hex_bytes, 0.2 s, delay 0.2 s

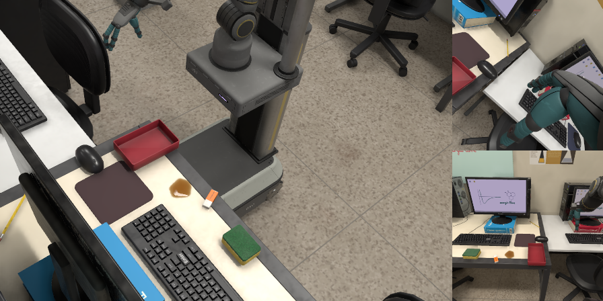R -174 937 1131, 0 100 0, -77 0 -64, 81, tips 13 -10 103, 18 89 104, 3 89 105. Camera 1218, 9 77 63, 99 -12 0

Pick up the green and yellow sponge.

94981186980384A801000800800800800800800800800800
